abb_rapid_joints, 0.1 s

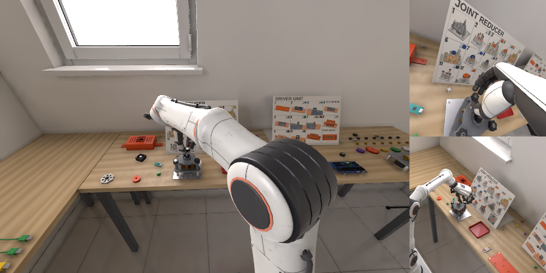R joints -30 12 91 -56 72 54, 637 212 114, 1 1 -100, 86 -51 0, 33, tips 19 39 177, 34 94 178, 9 94 178, -14 57 93, -30 55 84. Torso joints 280. Base. Camera 30 153 586, 83 -4 -56, -5 -100 0
MoveAbsJ [-29.9,11.6,91.4,-56.3,72.4,53.9], vmax, fine, tool0;
g_MoveTo 33.2;
Set_thumb [18.6,39.4,176.6];
Set_index [33.6,93.8,177.8];
Set_middle [8.6,94.1,178.0];
Set_ring [-13.8,56.6,93.4];
Set_little [-30.0,55.4,84.2];
Set_torso [280.0];
Set_base [0.0,0.0,0.0];

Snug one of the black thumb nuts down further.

MoveAbsJ [-29.9,11.5,91.4,-56.3,72.4,54.0], vmax, fine, tool0;
g_MoveTo 23.5;
Set_thumb [21.6,45.4,176.6];
Set_index [33.6,90.0,177.8];
Set_middle [8.7,89.5,178.0];
Set_ring [-13.9,57.0,92.7];
Set_little [-29.7,55.3,84.1];
Set_base [0.1,0.0,0.0];
